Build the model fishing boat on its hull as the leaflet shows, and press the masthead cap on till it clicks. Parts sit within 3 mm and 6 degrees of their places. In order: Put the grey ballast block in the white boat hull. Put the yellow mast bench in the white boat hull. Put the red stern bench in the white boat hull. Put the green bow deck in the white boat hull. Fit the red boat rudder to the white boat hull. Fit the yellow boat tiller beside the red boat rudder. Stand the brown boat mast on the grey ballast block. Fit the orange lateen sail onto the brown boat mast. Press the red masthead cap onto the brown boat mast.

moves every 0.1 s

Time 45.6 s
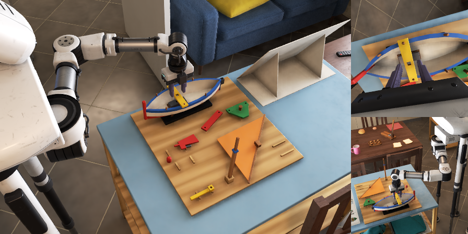C549 R501736491500600500589500545040e410678482

R517474485500522501504e518487502
R525480479500530501500e525486502
R528488477500532501500
R529497476500533501500
R530502476500534501500
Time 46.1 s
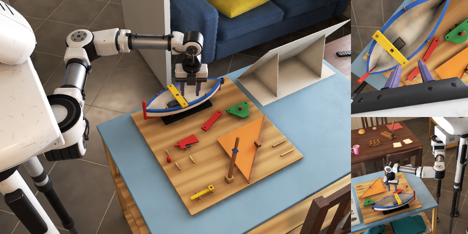C549 R514729481499600500600501494044e422673483

R529511475500534501500
R528519476500533501500e531508499
R526529479500530501500e529512498
R522536483500526501500e525516498
R515539488500518501500e519520497
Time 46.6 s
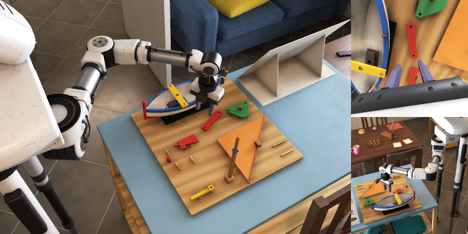C549 R526742470497600501583503444044e438679482

R510534493500512500500e511516498
R505527496500506500500e505512499
R503518498
R501510499
hold
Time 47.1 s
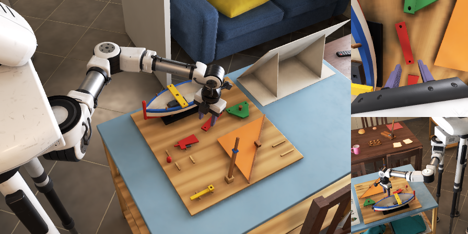C549 R529753468497600502579504438044e441684481

hold
hold
R500506500
R499512501
R499516501
R499517501
